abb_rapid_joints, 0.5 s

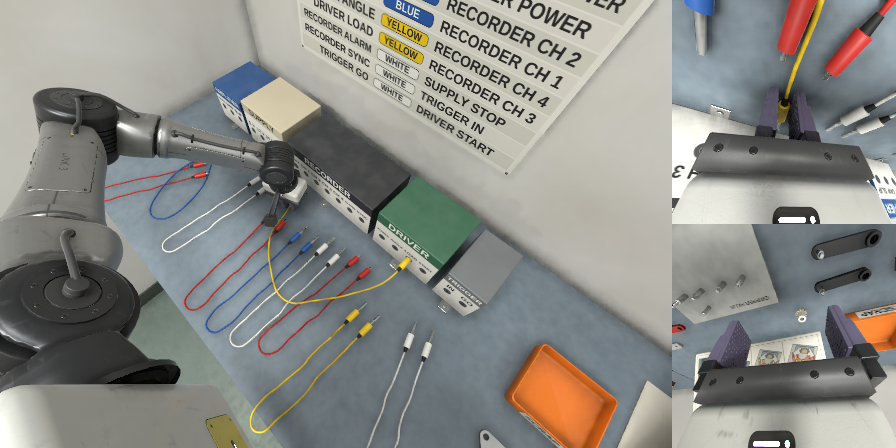R joints 8 84 -23 122 77 -81 35, 356 -446 957, 0 0 -100, 0 100 0, 94. L joints 40 77 -72 110 63 -63 63, 385 453 835, 8 4 -100, -42 91 0, 17. Torso joints 379. Base. Head 50 62. Camera 201 49 1509, 30 36 -88, 77 -64 0
T_ROB_R: MoveAbsJ [8.2,83.6,-23.0,122.4,76.6,-81.1,35.1], vmax, fine, tool0;
T_ROB_R: g_MoveTo 94.0;
T_ROB_L: MoveAbsJ [39.7,77.0,-71.8,109.8,63.3,-62.7,63.0], vmax, fine, tool0;
T_ROB_L: g_MoveTo 16.6;
Set_torso [378.9];
Set_base [0.0,0.0,0.0];
Set_head [49.9,61.9];

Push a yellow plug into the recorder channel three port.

T_ROB_L: MoveAbsJ [40.0,77.6,-71.5,110.6,63.7,-63.3,63.1], vmax, fine, tool0;
T_ROB_L: g_MoveTo 0.5;
